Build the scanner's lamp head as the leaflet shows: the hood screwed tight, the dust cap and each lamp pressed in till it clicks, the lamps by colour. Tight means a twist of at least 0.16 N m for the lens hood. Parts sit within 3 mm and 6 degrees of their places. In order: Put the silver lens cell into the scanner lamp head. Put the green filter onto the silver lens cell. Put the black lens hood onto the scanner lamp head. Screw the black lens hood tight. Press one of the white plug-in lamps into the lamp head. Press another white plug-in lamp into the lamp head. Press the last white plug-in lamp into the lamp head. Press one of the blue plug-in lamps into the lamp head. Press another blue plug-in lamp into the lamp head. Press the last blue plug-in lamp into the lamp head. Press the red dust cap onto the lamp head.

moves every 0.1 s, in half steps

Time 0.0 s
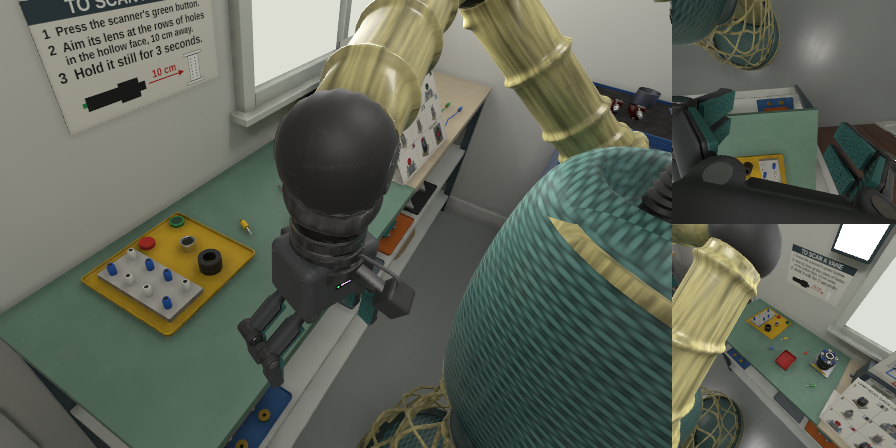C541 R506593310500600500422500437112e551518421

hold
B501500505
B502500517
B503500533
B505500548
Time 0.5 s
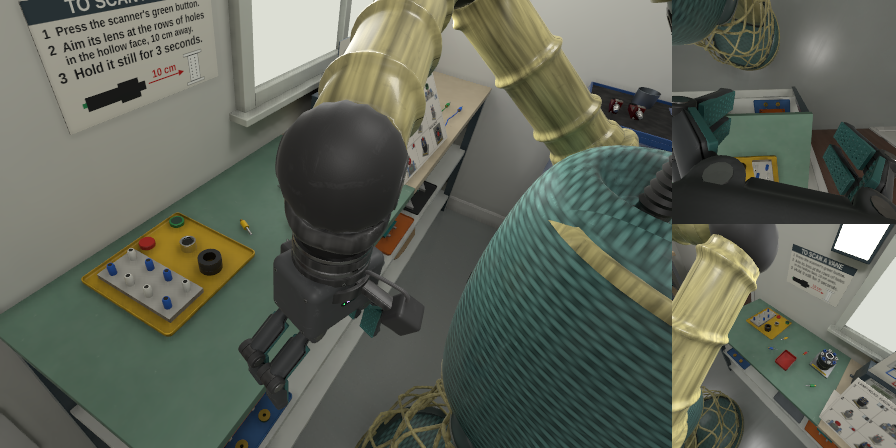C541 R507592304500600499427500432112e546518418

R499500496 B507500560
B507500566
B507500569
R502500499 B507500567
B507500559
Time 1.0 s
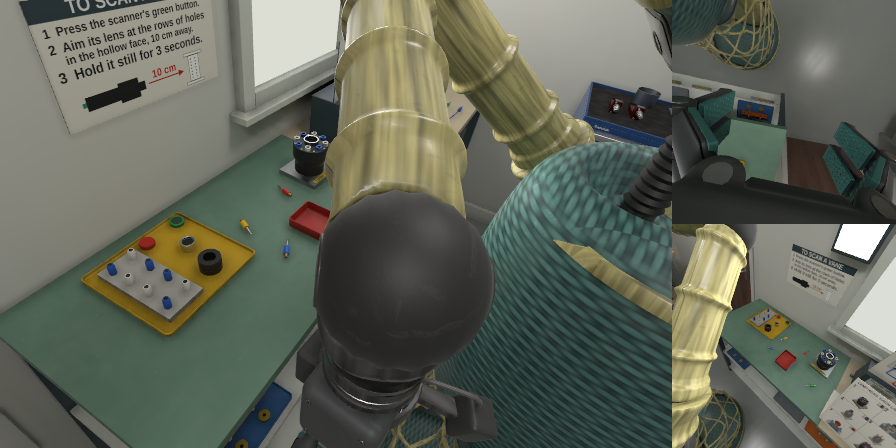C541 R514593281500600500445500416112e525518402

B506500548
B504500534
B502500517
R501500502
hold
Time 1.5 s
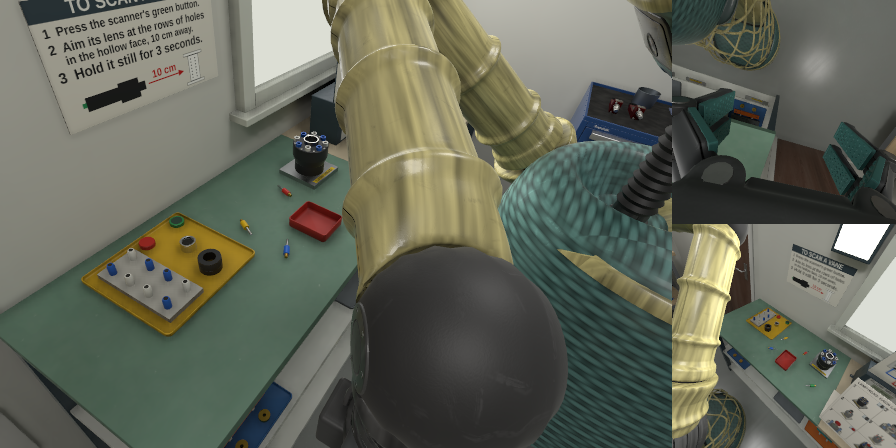C541 R518593274500600500453500412112e517518393

hold
hold
hold
hold
E496501
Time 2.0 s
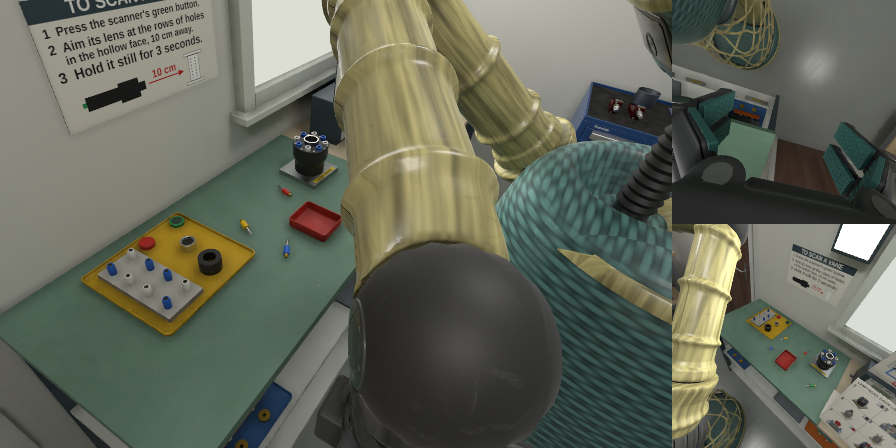C541 R518593274500600500452500412112e517518394

E476506
E447513
E421520
E413522
E429518
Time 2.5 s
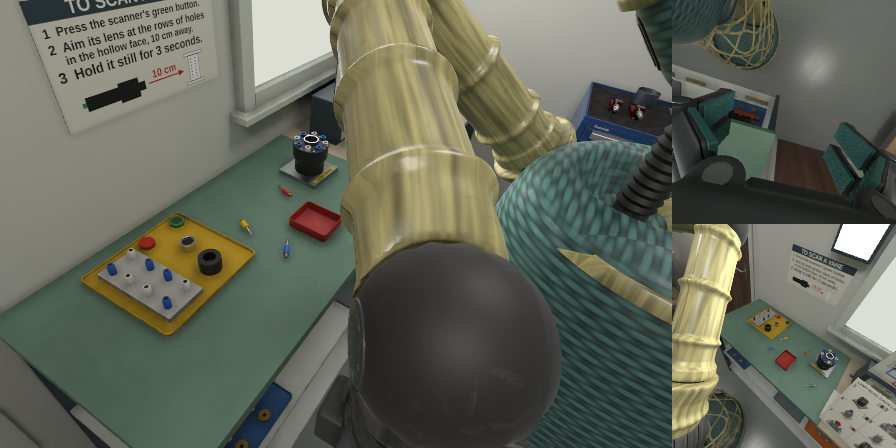C541 R518593274500600500452500412112e517518394

hold
hold
hold
hold
hold
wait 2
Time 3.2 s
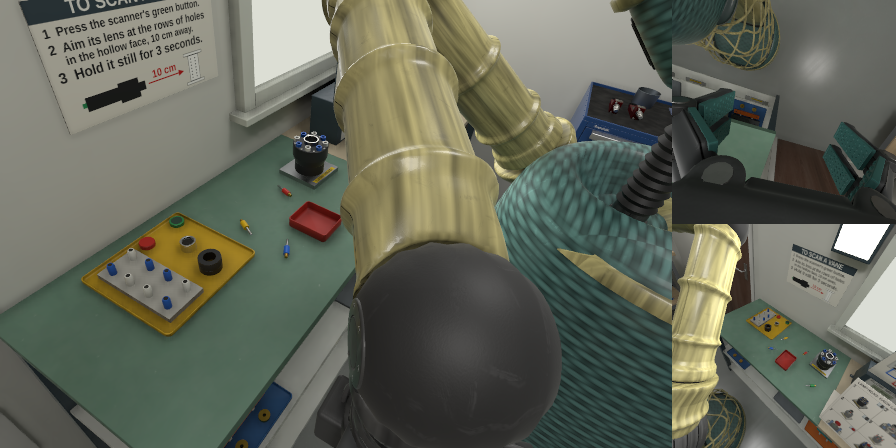C541 R518593274500600500452500412112e517518394

R492502515500502500500
R482506531500504500500
R471510550500506500500
R463516565500508500500
R455522577500510500500
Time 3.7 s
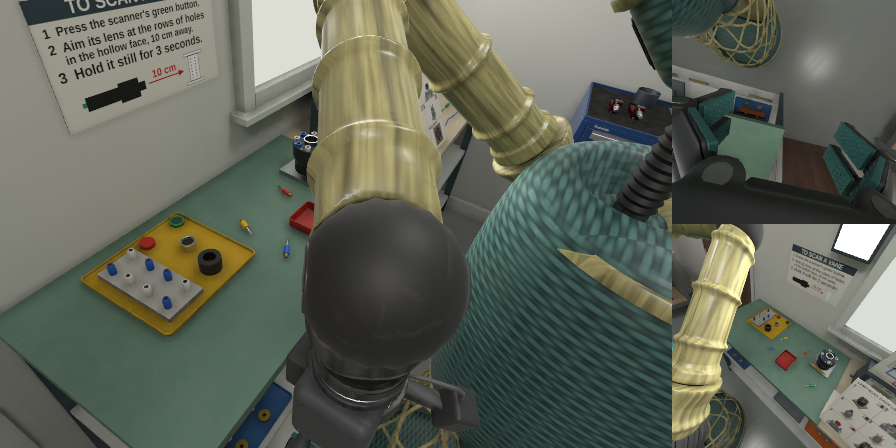C541 R512595284500600499449500414112e516519404

R450524586500510500478e501512580
R448524590500510500500e505514581
R448526590500508500500e507518580
R448526590502508499500
R446524592503510500500
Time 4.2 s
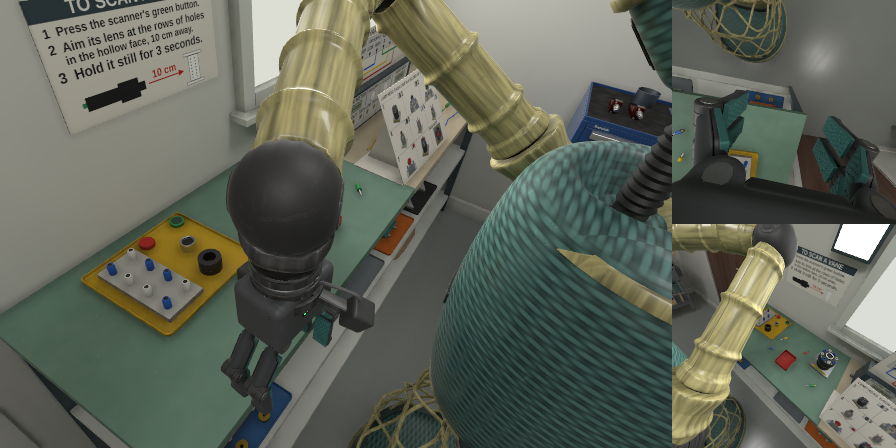C541 R496603311501600499440500420090e517524426

R446526592501510502500
R448526590501508502500
R448524590501508502500
R448524588502510499500
R447526589502510499500
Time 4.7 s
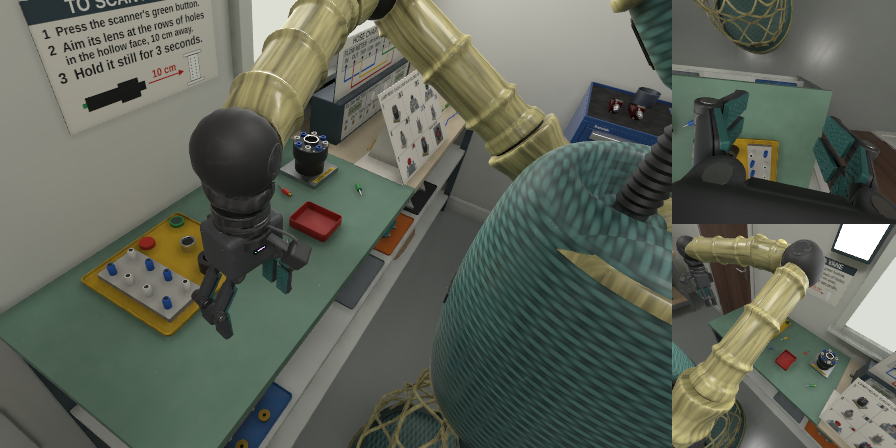C541 R483609333500600499434500425090e521532447

R447526589501510502500
R448526590501508502500
R448524590501508502500
R446524592501510502500
R447526589501510502500
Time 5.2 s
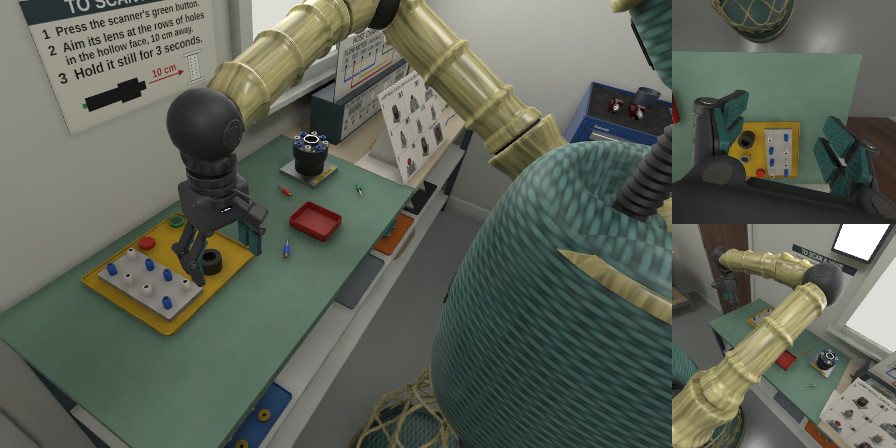C541 R466617361500600499427499431090e526540463

R447526589502510499500
R448526590502508499500
R445524590501508502500
R447526589501510502500
R448526590501510502500
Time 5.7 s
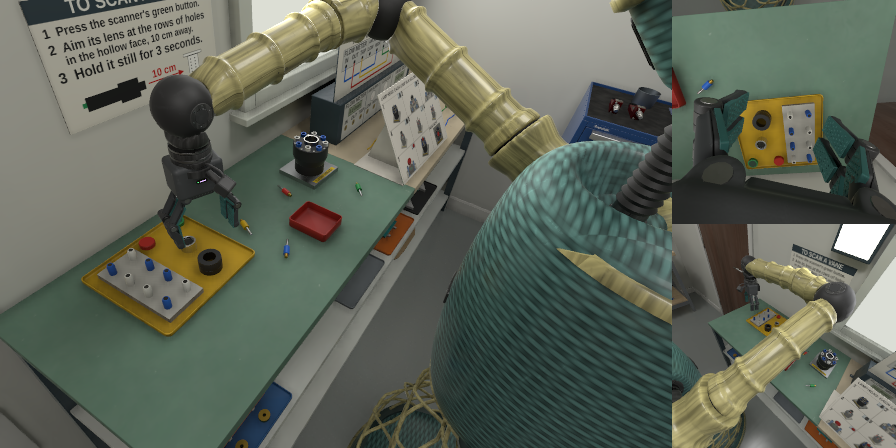C541 R452624386501600499422500438090e530548474

R447526589501508502500
R447524589501510502500
R447526589501510502500
R445526590501508502500
R447528589501508502500
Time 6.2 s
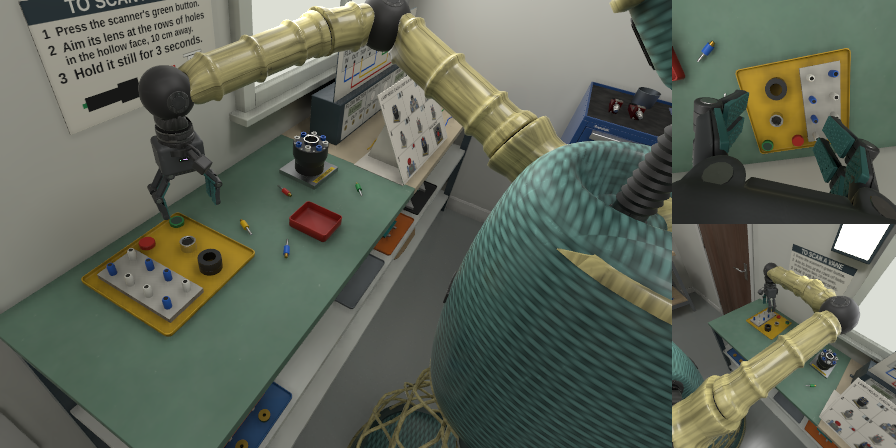C541 R437631411500600499417500444090e533555481

R451542582501510502500
R457556573501510502500
R467572554501510502500
R479578534501508502500
R490570513501506502500
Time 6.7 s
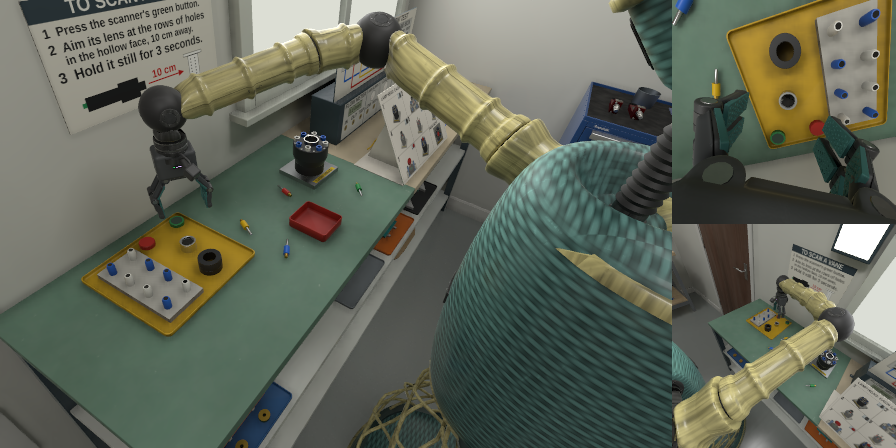C541 R428649426500600500412500452090e531566484

R495556504501506502500
R499540498
R500524497
hold
R502502499
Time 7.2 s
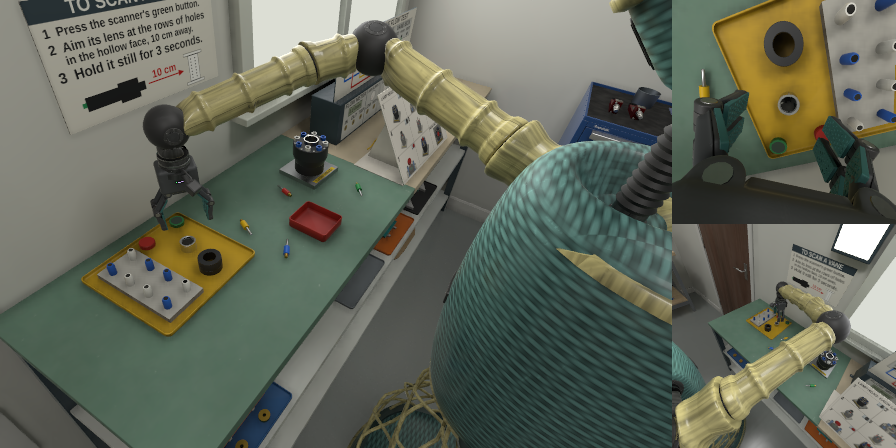C541 R428657426500600500411500454090e530570484

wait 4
R500500497
hold
R499500498
hold
hold
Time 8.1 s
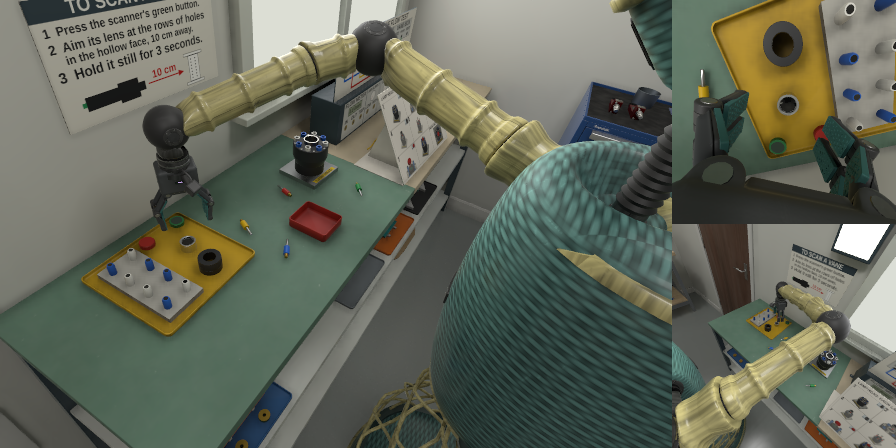C541 R427657426500600500411500454090e529570484

R499514496500500500466
R496530493
R495550494
R495558494
R499556496
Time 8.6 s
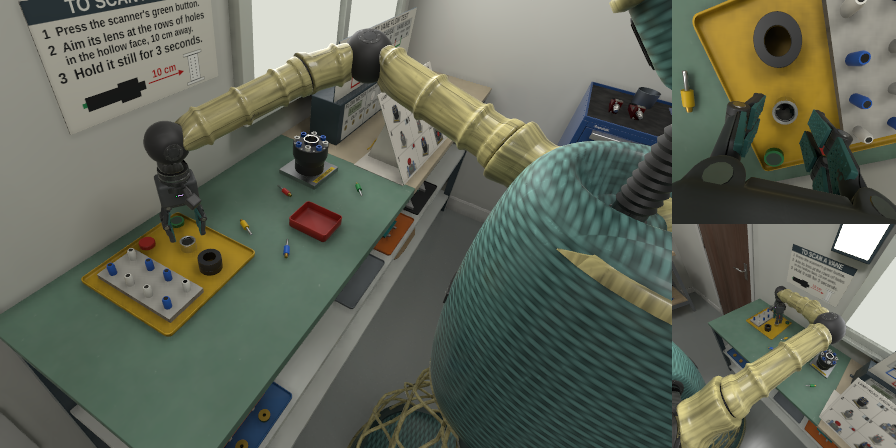C541 R427667425500600500411500454056e527575483

R499544498
R500528500
R500516500
R500506500
hold
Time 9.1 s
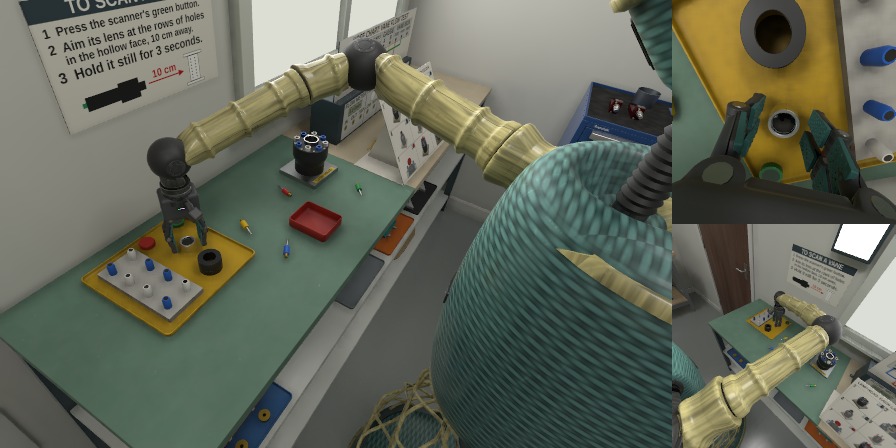C541 R426674425500600500411500454056e526579482

R500500500500500500472
hold
hold
hold
hold
hold
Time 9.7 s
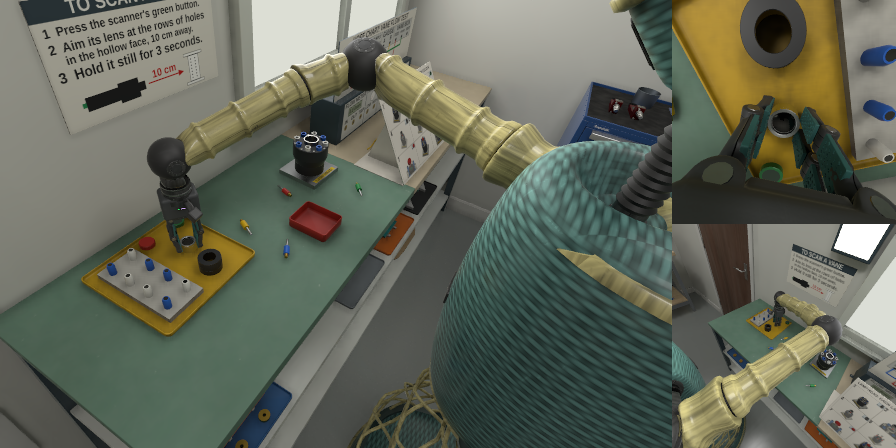C541 R426674425500600500411500454036e526579482

R499486498500500500490
R499472498
R502454499
R503438500500502500500
R503418503500508500500
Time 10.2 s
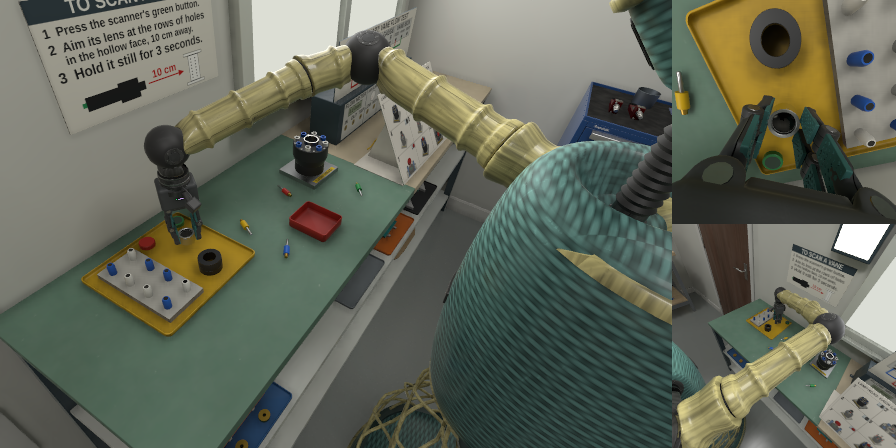C541 R426665425500600500411500454036e527574483

R506408508500516500500
R519408523499524498500
R533416540499530498500
R547434560500534500500
R556454570502534499500
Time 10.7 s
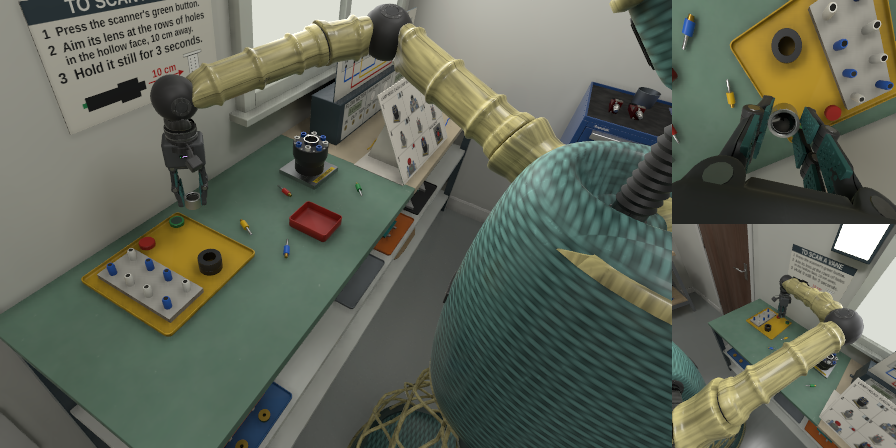C541 R433642433499600500403499476036e538561489

R561472577500534497500
R563480578499534498500
R566482583500534500500
R566480583502534499500
R565480581500534497500
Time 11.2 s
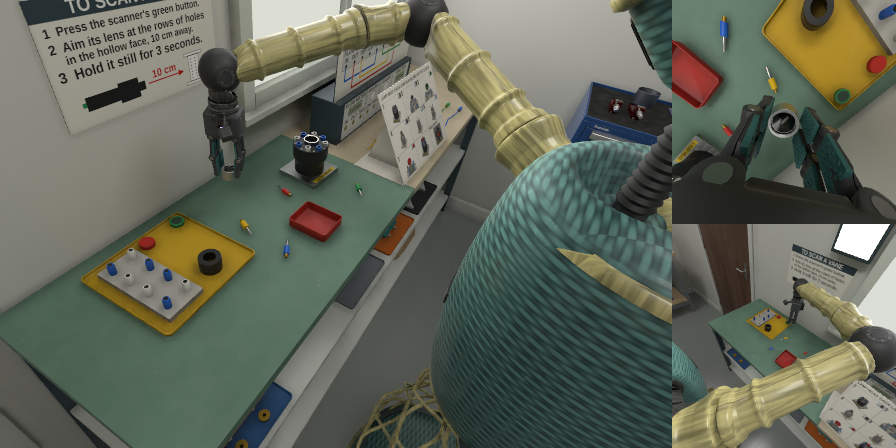C541 R451636455499600500400499508036e560556502

R563480578499534498500
R562482581500534500500
R565482581502532499500
R564480580502532499500
R563480578500534497500e580508527
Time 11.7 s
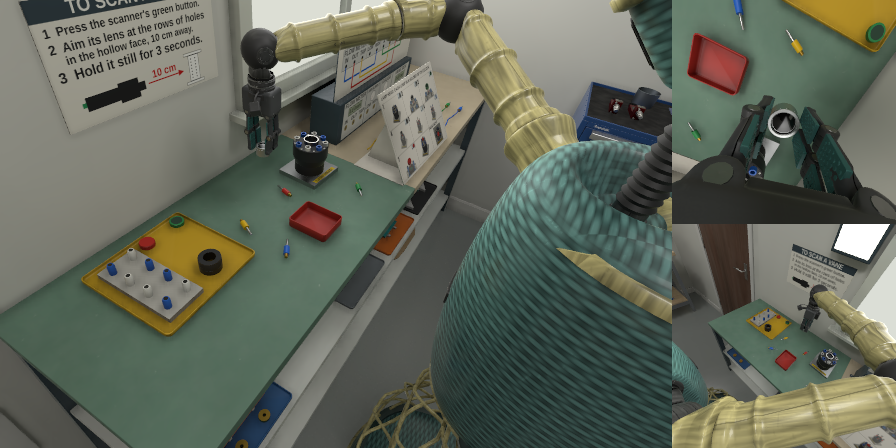C541 R468631478499600500408499539036e583555511

R564480580499534498500
R565482581500534500500
R564480580502534499500
R563480578502534499500
R563480578502534499500
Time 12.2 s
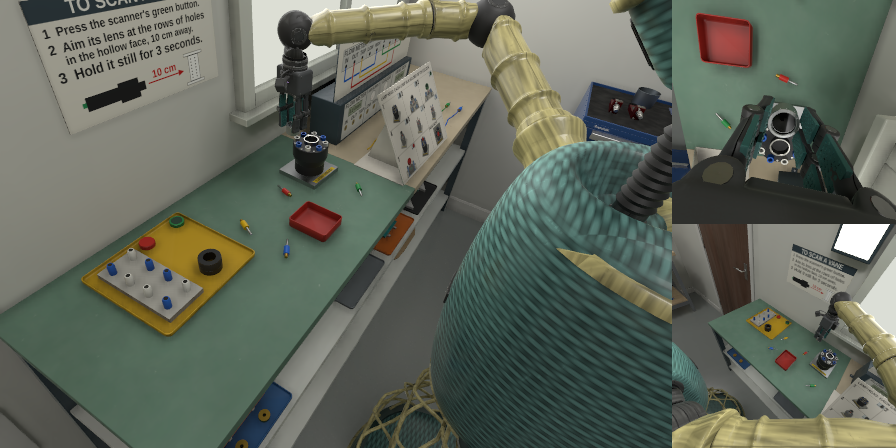C541 R486626500499600500425500567036e605558517

R564480580502534499500
R564480580502534499500
R561486577502534499500
R552508566502532499500
R541532552502532499500
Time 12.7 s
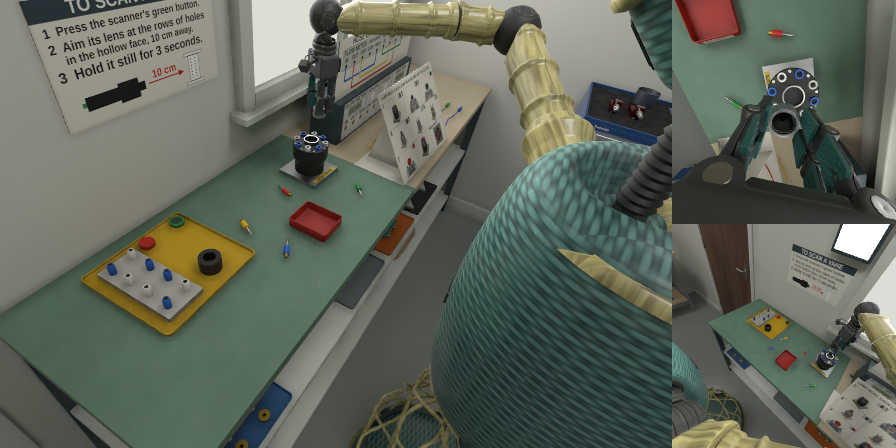C541 R501622519499600500448500585036e623562519

R523548530500528500500
R509546511500520500500e508524506
R503534500502510499500
R500520497
R499508498
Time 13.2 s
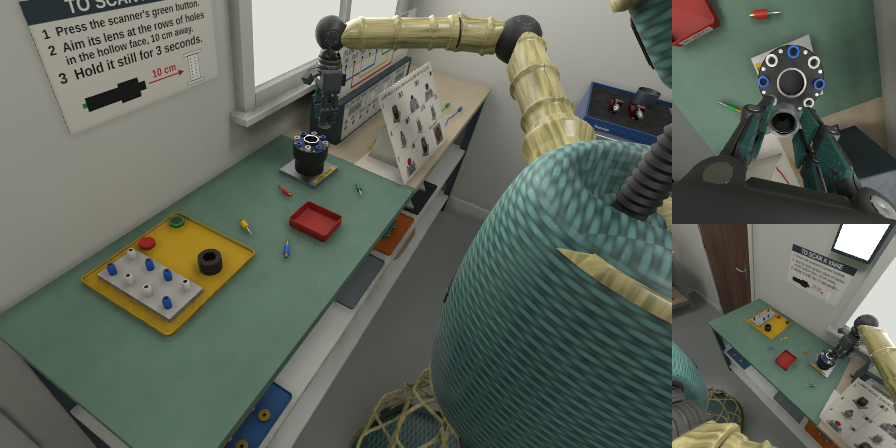C541 R506634525500600500464500593035e626567520

hold
hold
hold
R497498497
R496498495
R489504493
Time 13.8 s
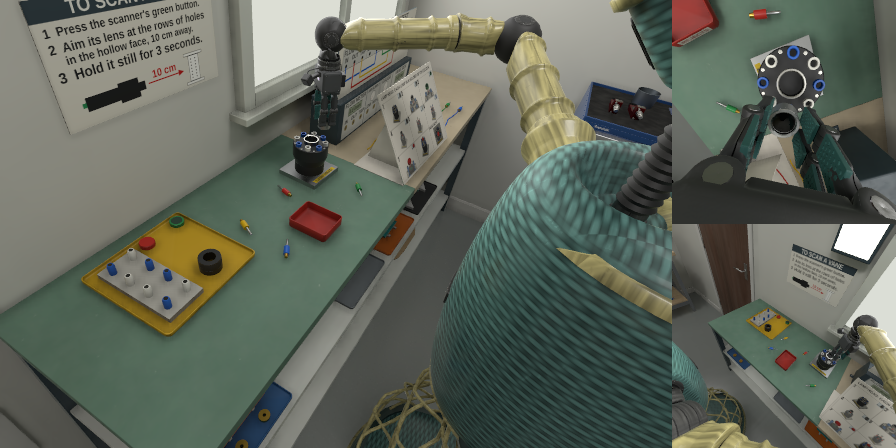C541 R505634525500600500464500593035e625567520

R480510491
R470518489
R463522484
R470524486
R480524491
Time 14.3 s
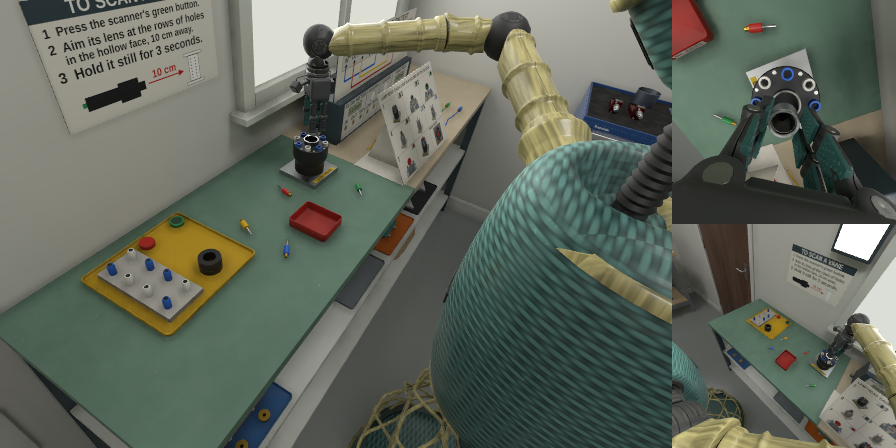C541 R498639522501600500464500593035e617565520

R489518496
R496510498
hold
R499500496
hold
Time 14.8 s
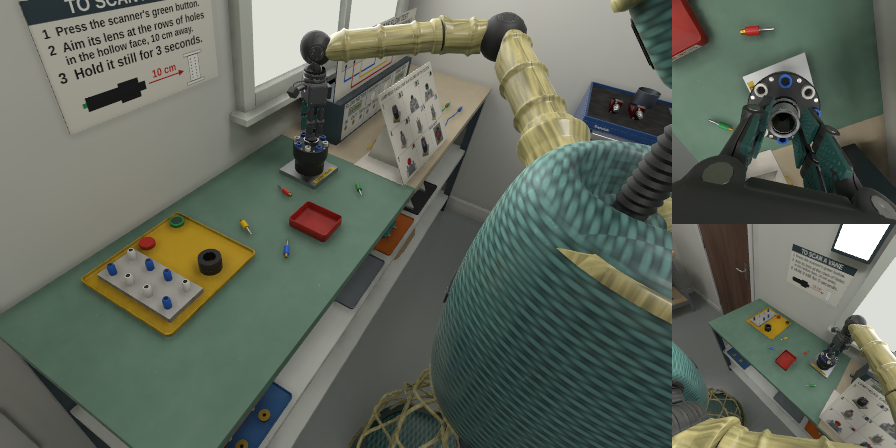C541 R496642522500600500464500593035e615566520

hold
R503498500
R503500500
R503504497
R500506497
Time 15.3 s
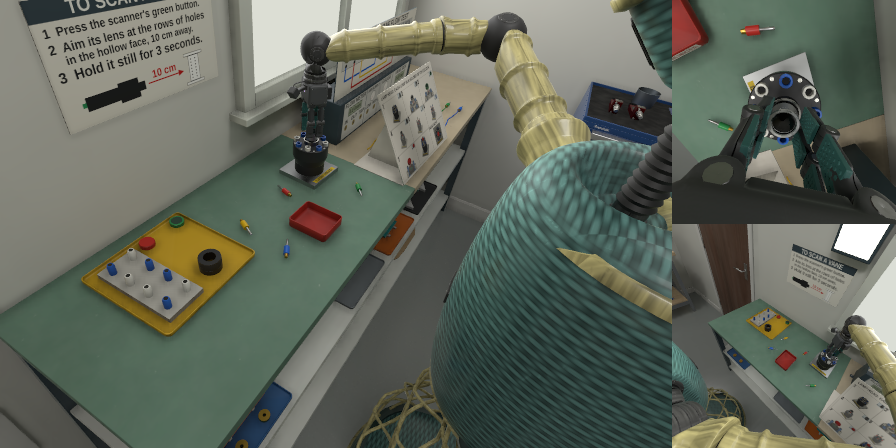C541 R497643522500600500464500593035e616566520

R500508497
R500508500
R502510499
R500512497
R500508497
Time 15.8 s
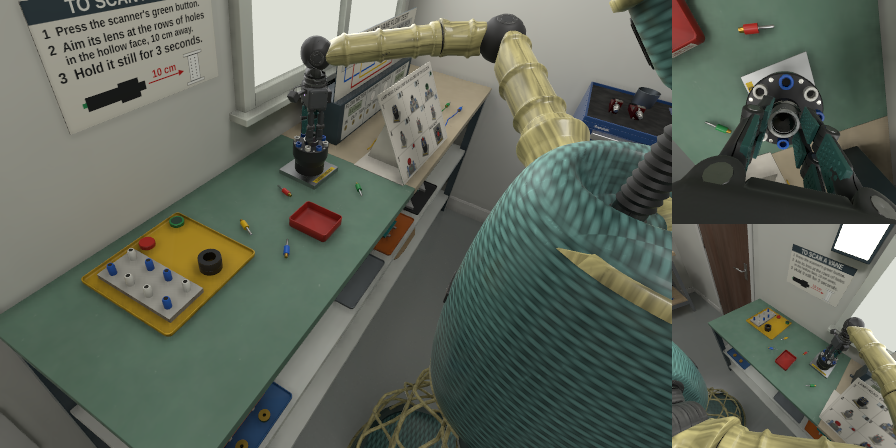C541 R497646522500600500464500593035e615567520

R500508497
R500508497
hold
hold
R502502499500500500514
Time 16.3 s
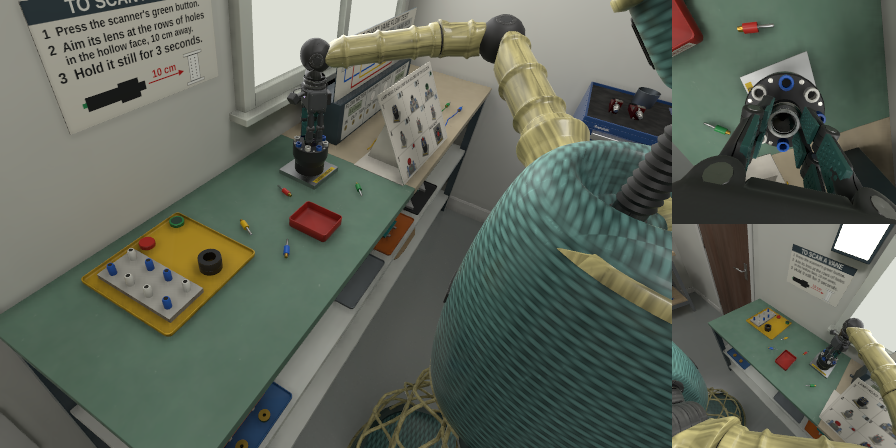C541 R496647522500600500464500593035e615567520

hold
R502500499
hold
hold
hold
hold
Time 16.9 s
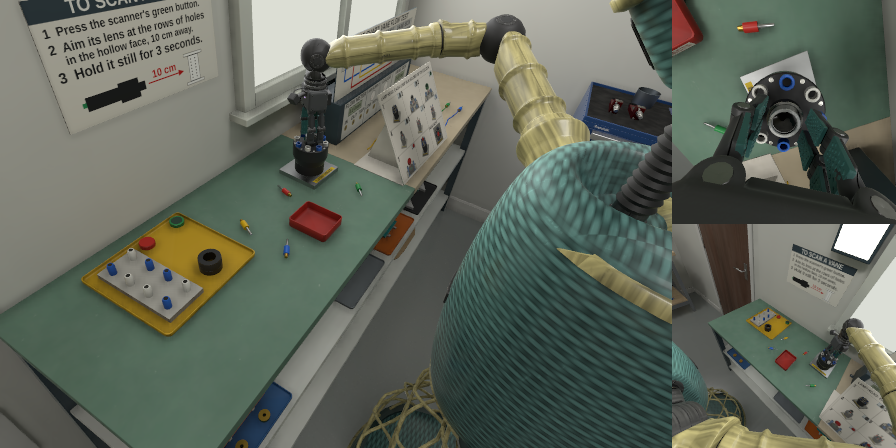C541 R497647522500600500464500593050e615567520

R499480498500498500500
R497460497500494500500
R488442489500488500500
R476438478500486500500
R453458456500484500500
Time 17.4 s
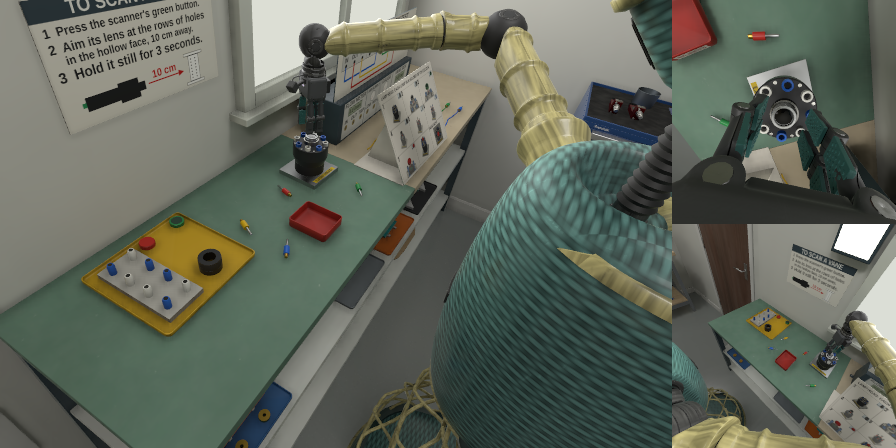C541 R494636519499600500457500590050e614563519

R431486435500484500506
R419504427499486498500e413486486
R419510427500486500500e409494485
R420514426500484500500
R420514426500484500500
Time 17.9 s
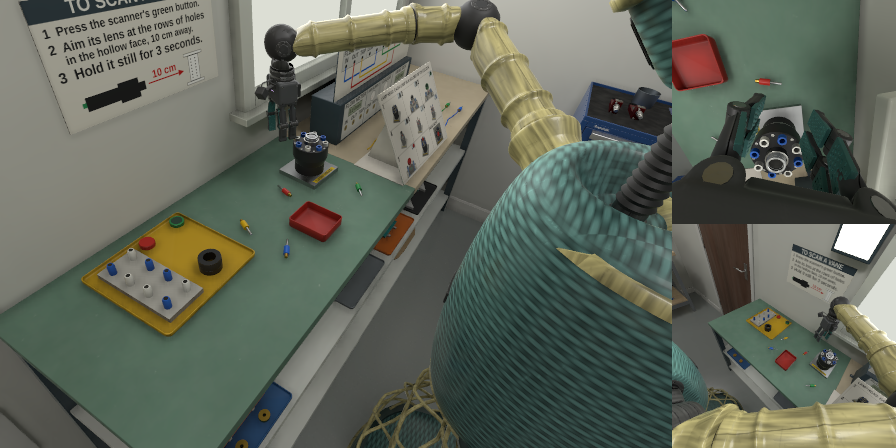C541 R474636501500600500444500583056e591559515

R420514426501484502500
R417512426500484503500
R420514426498486501500
R419514427500486500500
R420514426501484502500
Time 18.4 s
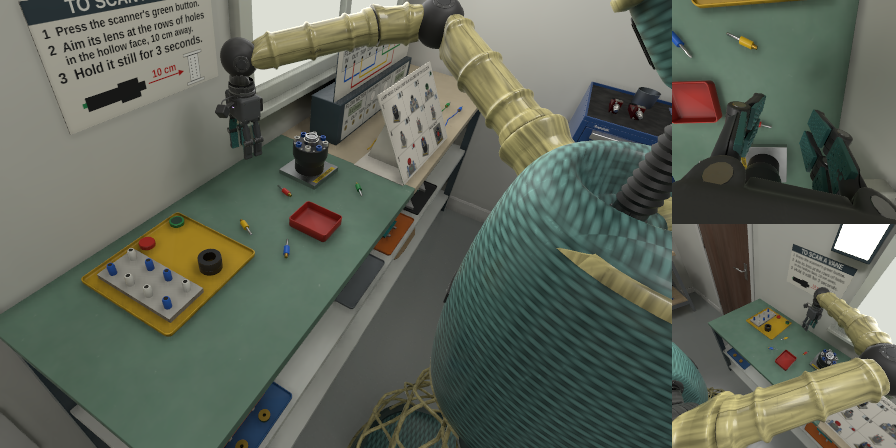C541 R451640481501600500433501574056e566558506

R421512428500484503500
R421514428500484503500
R420514429501486502500
R419514427500486500500
R421516428500486500500
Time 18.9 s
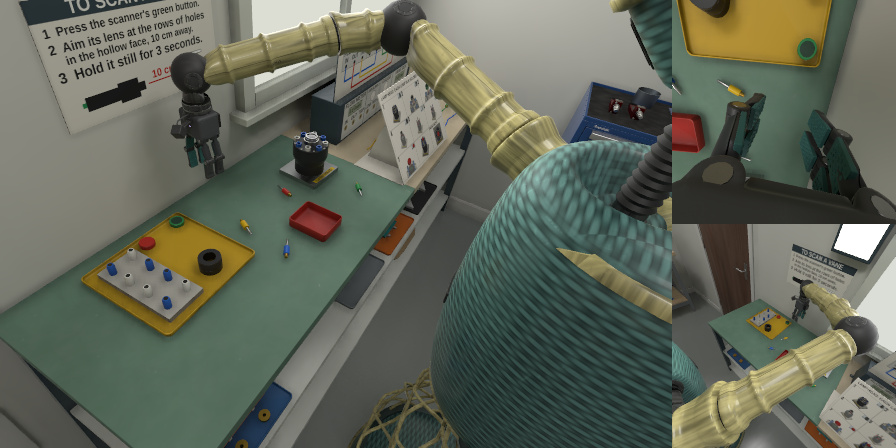C541 R429644461501600500423501564056e543561492

R425530432500484503500
R432546440500484503500
R450566456501484502500
R467576470501486502500
R484570487500488503500
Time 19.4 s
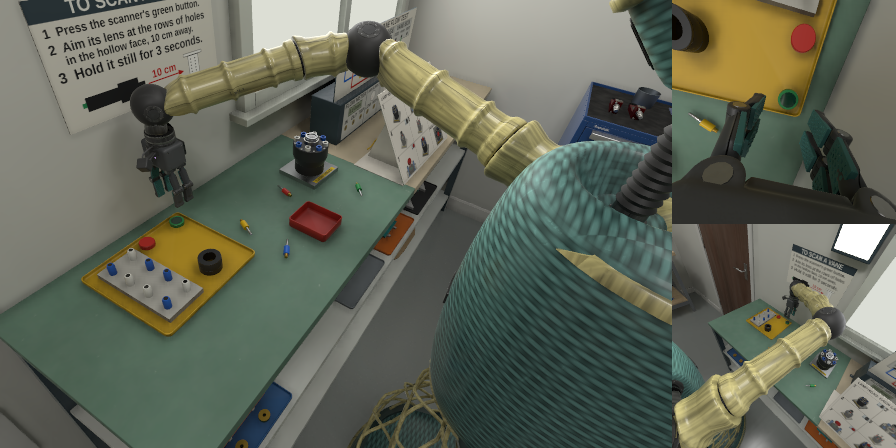C541 R414658446501600500415501552056e525571480

R495558494500490503500
R500540500
R500524500
R500510500
R501504502
